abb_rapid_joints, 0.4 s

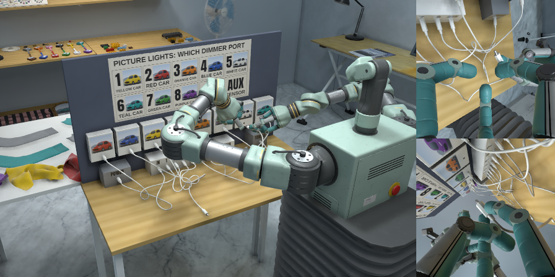R joints 95 43 -101 119 -136 24 99, 535 -1 184, 44 80 -42, -87 26 -42, 20, tips 0 29 102, 7 3 147, -16 6 151. L joints 94 43 -79 104 -100 74 -28, 541 79 224, 24 -60 -76, 28 -71 65, 28, tips 0 22 132, 19 -11 132, -18 -11 132. Torso joints 287. Base. Camera -649 927 924, 76 -46 -47, -51 -86 0
T_ROB_R: MoveAbsJ [94.6,43.4,-101.5,118.7,-136.2,23.8,99.4], vmax, fine, tool0;
T_ROB_R: g_MoveTo 19.6;
T_ROB_R: Set_thumb [0.0,28.6,102.2];
T_ROB_R: Set_index [7.1,2.6,147.5];
T_ROB_R: Set_middle [-16.0,6.5,151.0];
T_ROB_L: MoveAbsJ [94.4,43.1,-78.6,104.1,-99.9,74.3,-27.6], vmax, fine, tool0;
T_ROB_L: g_MoveTo 27.6;
T_ROB_L: Set_thumb [0.0,22.3,132.3];
T_ROB_L: Set_index [18.9,-10.8,132.3];
T_ROB_L: Set_middle [-18.5,-10.7,132.4];
Set_torso [287.3];
Set_base [0.0,0.0,0.0];

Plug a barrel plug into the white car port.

T_ROB_R: MoveAbsJ [97.1,42.5,-101.8,120.0,-141.1,33.6,98.7], vmax, fine, tool0;
T_ROB_R: g_MoveTo 4.5;
T_ROB_R: Set_thumb [0.0,28.6,102.3];
T_ROB_R: Set_index [-1.5,1.9,143.7];
T_ROB_R: Set_middle [-7.6,4.6,148.1];
T_ROB_L: MoveAbsJ [106.0,48.6,-81.9,115.4,-106.2,88.5,-9.4], vmax, fine, tool0;
T_ROB_L: g_MoveTo 28.4;
T_ROB_L: Set_index [19.2,-10.9,132.4];
T_ROB_L: Set_middle [-18.7,-10.8,132.6];
